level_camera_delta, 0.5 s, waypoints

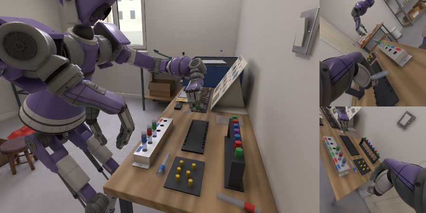R -110 206 332, 0 100 0, 98 0 19, 19, tips 15 30 125, 21 64 125, 4 64 125, -12 64 122. L 145 304 734, 8 94 -33, 43 26 86, 5, tips 16 -33 124, 16 -60 125, 6 -45 64, -10 -43 57. Base. Camera 1190, -1 37 93, 100 2 0

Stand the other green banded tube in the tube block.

R500500500500500500501t500500500i500500500m500500500r500500500 L452487468476524472495t500495499i501506499m500500501r500501500
